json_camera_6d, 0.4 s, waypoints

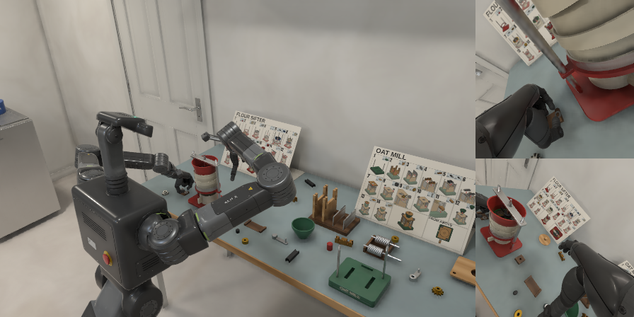R 4 47 1484, 4 89 45, 34 -44 83, 96, tips 13 -27 114, 21 122 114, 4 122 115, -13 123 111, -29 119 91. L -250 158 1861, 6 89 45, -65 38 -66, 6, tips 18 -32 106, 18 -63 107, 6 -44 73, -10 -40 65, -21 -39 58. Base. Camera 991, -6 -89 -46
{"right": {"position": [0.004, 0.047, 1.484], "rotation": [-0.939, -0.120, 0.322, 0.341, -0.437, 0.832], "gripper": 0.096, "thumb": [0.013, -0.027, 0.114], "index": [0.021, 0.122, 0.114], "middle": [0.004, 0.122, 0.115], "ring": [-0.013, 0.123, 0.111], "little": [-0.029, 0.119, 0.091]}, "left": {"position": [-0.250, 0.158, 1.861], "rotation": [0.754, 0.259, -0.603, -0.654, 0.375, -0.656], "gripper": 0.006, "thumb": [0.018, -0.032, 0.106], "index": [0.018, -0.063, 0.107], "middle": [0.006, -0.044, 0.073], "ring": [-0.010, -0.040, 0.065], "little": [-0.021, -0.039, 0.058]}, "base": [0.000, 0.000, 0.000]}

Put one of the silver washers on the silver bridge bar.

{"right": {"position": [0.004, 0.047, 1.484], "rotation": [-0.939, -0.120, 0.322, 0.341, -0.438, 0.832], "gripper": 0.096, "thumb": [0.015, -0.028, 0.113], "index": [0.021, 0.122, 0.113], "middle": [0.004, 0.122, 0.115], "ring": [-0.012, 0.122, 0.112], "little": [-0.029, 0.119, 0.091]}, "left": {"position": [-0.250, 0.160, 1.862], "rotation": [0.754, 0.259, -0.603, -0.654, 0.376, -0.656], "gripper": 0.005, "thumb": [0.018, -0.033, 0.106], "index": [0.018, -0.061, 0.108], "middle": [0.007, -0.044, 0.074], "ring": [-0.010, -0.040, 0.066], "little": [-0.021, -0.039, 0.059]}, "base": [0.000, 0.000, 0.000]}
